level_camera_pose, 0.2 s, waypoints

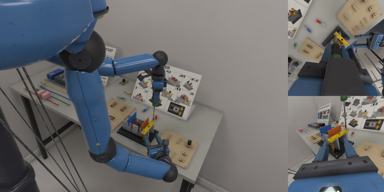R 79 767 734, -30 9 95, 95 0 30, 50. L 94 612 868, 0 100 0, 5 0 -100, 30. Base. Camera 855, 3 57 82, 100 -5 0
R520692433470509595595500530050 L523653467500600500505500400030 B500500500

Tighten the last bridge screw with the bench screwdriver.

L523653467500600500548500412021
